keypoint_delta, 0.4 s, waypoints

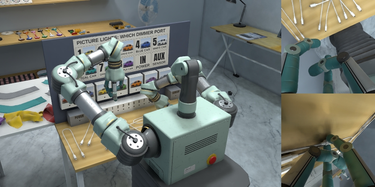R 194 905 1462, 65 74 16, 72 -67 18, 18, tips 0 28 102, 8 0 151, -15 6 149. L -116 638 1178, 0 100 0, 86 0 51, 38, tips 0 -28 102, 23 -13 147, -23 -13 146. Base. Camera 924, 0 47 88, 100 0 0

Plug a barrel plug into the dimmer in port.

R501493501510490502489510496t500500499i493497497m504499499 L500500500500500500500500500t500500500i501500500m500500500 B500500500
